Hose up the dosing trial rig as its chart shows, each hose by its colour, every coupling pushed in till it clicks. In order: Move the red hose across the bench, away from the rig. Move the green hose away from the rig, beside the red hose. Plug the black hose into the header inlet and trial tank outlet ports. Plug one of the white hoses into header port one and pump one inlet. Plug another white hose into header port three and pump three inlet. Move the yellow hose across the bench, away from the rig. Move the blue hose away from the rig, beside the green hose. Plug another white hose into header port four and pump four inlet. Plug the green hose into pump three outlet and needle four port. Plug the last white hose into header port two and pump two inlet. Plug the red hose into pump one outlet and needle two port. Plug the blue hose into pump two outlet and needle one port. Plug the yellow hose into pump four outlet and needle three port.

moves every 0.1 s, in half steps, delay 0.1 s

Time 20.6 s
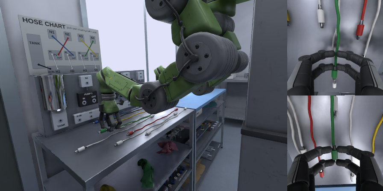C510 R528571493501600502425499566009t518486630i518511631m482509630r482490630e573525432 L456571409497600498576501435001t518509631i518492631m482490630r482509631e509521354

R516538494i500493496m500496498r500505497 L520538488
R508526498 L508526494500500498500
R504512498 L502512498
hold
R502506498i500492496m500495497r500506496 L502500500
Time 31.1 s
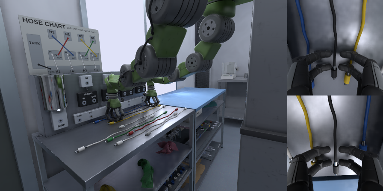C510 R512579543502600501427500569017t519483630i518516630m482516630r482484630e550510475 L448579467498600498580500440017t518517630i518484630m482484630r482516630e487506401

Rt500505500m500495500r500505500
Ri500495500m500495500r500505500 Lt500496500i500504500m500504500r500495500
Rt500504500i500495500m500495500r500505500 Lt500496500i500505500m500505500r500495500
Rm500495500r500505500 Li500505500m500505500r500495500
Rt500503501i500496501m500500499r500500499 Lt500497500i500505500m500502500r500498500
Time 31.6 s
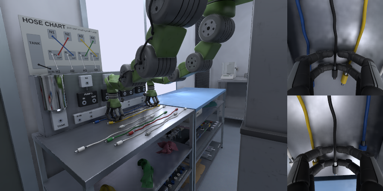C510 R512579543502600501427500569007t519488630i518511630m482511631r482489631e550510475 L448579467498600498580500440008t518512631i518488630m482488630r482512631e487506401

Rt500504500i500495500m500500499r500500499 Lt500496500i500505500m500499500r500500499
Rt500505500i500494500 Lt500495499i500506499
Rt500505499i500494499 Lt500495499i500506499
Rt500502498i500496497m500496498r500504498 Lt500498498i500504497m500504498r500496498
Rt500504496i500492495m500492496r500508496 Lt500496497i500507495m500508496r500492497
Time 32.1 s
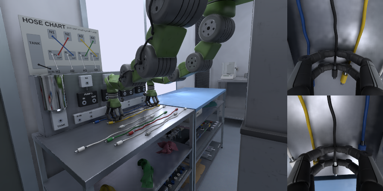C510 R512579543502600502427500569002t519491632i518509632m482511631r482489631e550510475 L448579467498600498580500440002t518509632i518492632m482489631r482511631e487506401

Rt500506495i500489493m500490494r500511494 Lt500494495i500511493m500511494r500490495
Rm500490495r500510495 L502502496
Li500510494
hold
hold
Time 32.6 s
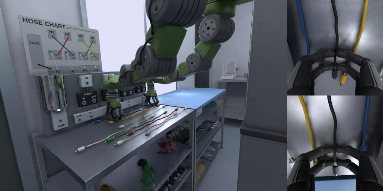C510 R512579543502600501427500569001t519491630i518508631m482509630r482490630e550510475 L448579467498600498580500441001t518509631i518492631m482490630r482509630e487506401

R500494496 L502494498
R500484492 L504484496
R498462484502498500500 L506462494502502500500
R498444468502492500500 L510444486502506502500
R500440438502482502500 L518436464502514504500
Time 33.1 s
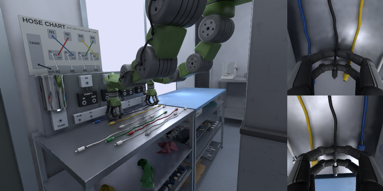C510 R511576542502600502427500568001t519491630i518508631m482509630r482490630e550510473 L448575467498600498580500440001t518509631i518492631m482490630r482509630e488506400

R499444412502470502500 L526440440502522506500
R499452394502464502500 L528444424504528508500e538540434
R501458384502460502500 L527450416504532508500
R501464382502458500500 L527454414502532508500
R501466384500458500500 L529454416502532508500
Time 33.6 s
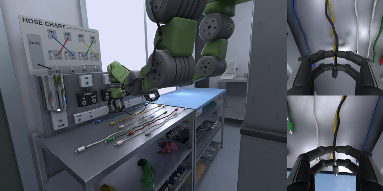C510 R511563522498600505413496549001t519491631i518508631m482509630r482490630e557516454 L454561454492600503568507427001t518509631i518492631m482491630r482509630e497514383

R501466386500460500500 L527454418502534508500
R503466386502460502500 L527456418502532508500
R505466390502460502500 L525456418502530506500
R505468396500462500500 L526458424502528506500
R503476422498472500500 L520468442500522506500
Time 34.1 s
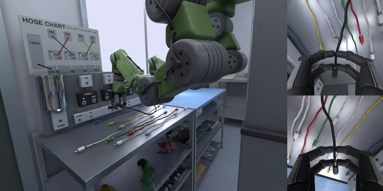C510 R512553492494599508401493513001t519491631i518508631m482509630r482490630e568517434 L461549432486598511542516411001t518509631i518492631m482491630r482509630e508517362

R502486450498482500500 L512480464500514502500
R500494478 L504492484498508500500e508490488
Le502490498
hold
hold
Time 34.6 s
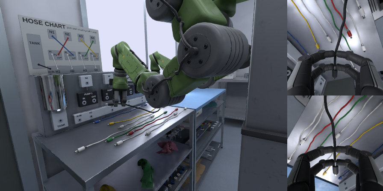C510 R512548477492599507400492495001t519491631i518508631m482509630r482490630e573515428 L464543421484598514527518405001t518509631i518492631m482491630r482509630e512516355

hold
hold
hold
R502500498500498500500 L502498500
hold
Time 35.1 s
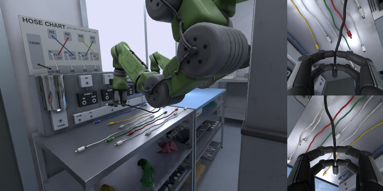C510 R512548477492599506400493495001t519491631i518508631m482509630r482490630e573515428 L464543421484598513527517405001t518509631i518492631m482491630r482509630e512516355

R502500500
hold
hold
hold
B500501500
B500502500
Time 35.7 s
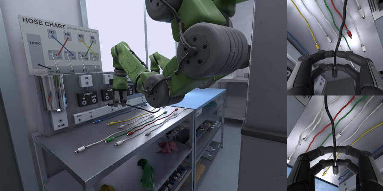C510 R512549477492599506400493494001t519491631i518508631m482509630r482490630e573515428 L464543421484598513527517405001t518509631i518492631m482491630r482509630e512516355

B500504500
B500506500
B500507500
B500508500
B500509500
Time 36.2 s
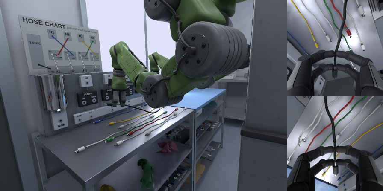C510 R511549475492599506400493494001t519491631i518508631m482509630r482490630e571515426 L463543419484598513527517405001t518509631i518492631m482491630r482509630e510516353

B500510500
B500510500
B500510500
B500510500
B500510500
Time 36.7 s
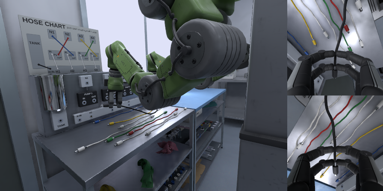C510 R508549471492599506400493494001t519491631i518508631m482509630r482490630e568515422 L460543415484598513527517405001t518509631i518492631m482491630r482509630e507516349

B500509500
B500508500
B500507500
B500506500
B500505500
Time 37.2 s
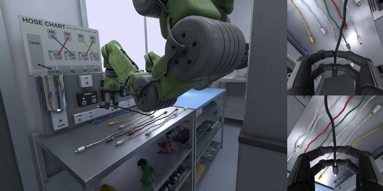C510 R504549467492599506400493494001t519491631i518508631m482509630r482490630e565515418 L456543411484598513527517405001t518509631i518492631m482491630r482509630e504516345

B500504500
hold
hold
B500501500
B500503500
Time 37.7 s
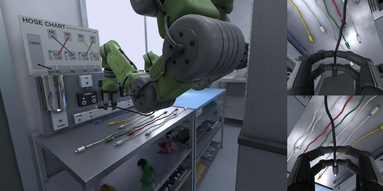C510 R503549466492599506400493494001t519491631i518508631m482509630r482490630e564515417 L455543410484598513527517405001t518509631i518492631m482491630r482509630e503516344

B500505500
B500506500
B500507500
B500509500
B501510500
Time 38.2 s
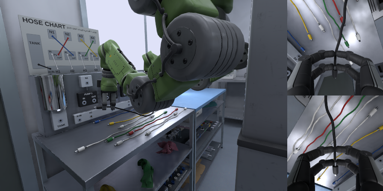C510 R502549464492599506400493494001t519491631i518508631m482509630r482490630e562515415 L454543408484598513527517405001t518509631i518492631m482491630r482509630e501516342

B501510500
B500510500
B500510500
B500510500
B500509500
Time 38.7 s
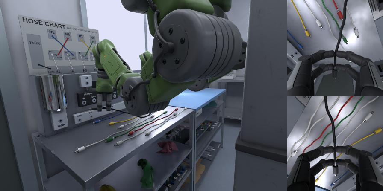C510 R498549460492600506400493494001t519491631i518508631m482509630r482490630e558515411 L450543404484598513527517405001t518509631i518492631m482491630r482509630e498516338

B500509500
B500508500
B500508500
B500506500
B500505500
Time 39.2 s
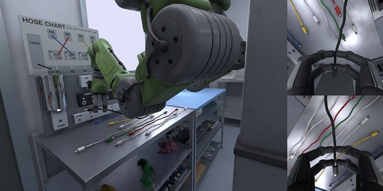C510 R495549456492599506400493494001t519491630i518508631m482509630r482490630e555515407 L447543400484598513527517405001t518509631i518492631m482491630r482509630e495516334

hold
B500502500
hold
B500501499
B500503500
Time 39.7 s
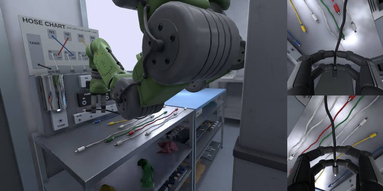C510 R494549455492599506400493494001t519491630i518508631m482509630r482490630e554515406 L446543399484598513527517405001t518509631i518492631m482491630r482509630e494516333

B500505500
B500506500
B500507500
B500509500
B500510500
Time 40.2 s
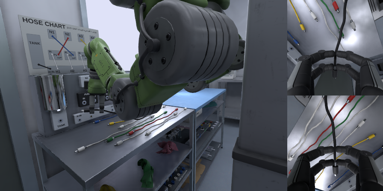C510 R492549453492599506400493494001t519491630i518508631m482509630r482490630e553515404 L445543397484598513527517405001t518509631i518492631m482491630r482509630e492516331

B500510500
B500510500
B500510500
B500510500
B500509500
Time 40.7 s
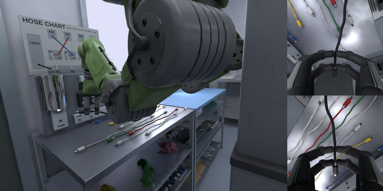C510 R489549449492599506400493494001t519491630i518508631m482509630r482490630e549515400 L441543393484598513527517405001t518509631i518492631m482491630r482509630e488516327

B500509500
B500508500
B500507500
B500506500
B500504500
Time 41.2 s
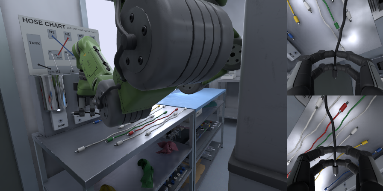C510 R486549445492599506400493494001t519491630i518508631m482509630r482490630e546515396 L438543389484598513527517405001t518509631i518492631m482491630r482509630e486516324

B500503500
hold
B500502500
B500504500
B500504500
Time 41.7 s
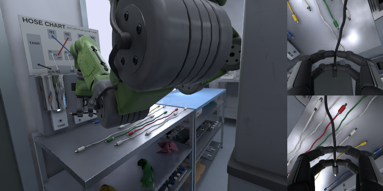C510 R485549444492599506400493494001t519491630i518508631m482509630r482490630e545515395 L437543388484598513527517405001t518509631i518492631m482491630r482509630e485516322

hold
hold
L504498500
hold
hold
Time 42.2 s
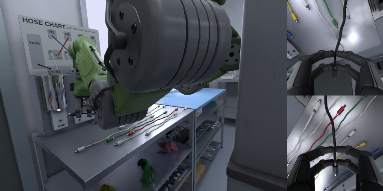C510 R484549443492599506400493494001t519491630i518508631m482509630r482490630e545515394 L436543387484598513527517405001t518509631i518492631m482491630r482509630e484516321

hold
hold
R486500490500494500500 L490498496500506500500
R468504480500484498500 L478496492498512500500
R440506468500472496500 L462492488494522500500
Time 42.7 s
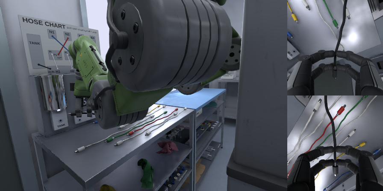C510 R483549443492600506401493492001t519491630i518508631m482509630r482490630e544515395 L436542387484598514526517405001t518509631i518492631m482491630r482509630e484516322

R416510457500460494500 L446490486492530500500e474482518
R400512447498454494500 L436490484492536500500
R394512441498450494500 L434488482492538500500
R394512441498450494500 L434488482492538500500
R394512443498450494500 L434488484492538500500
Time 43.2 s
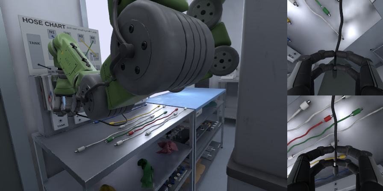C510 R460552431497600503410499457001t519491630i518508631m482509630r482490630e529512398 L421540384489599511498511401001t518509631i518492631m482491630r482509630e476513327

R396516451498454496500 L436490488492536498500
R400520463498458496500 L438490494490530498500
R408530493498470496500 L444492506490522494500
R418538521498484498500 L454496516490512490500
R432542538498494500500 L470496518490504492500
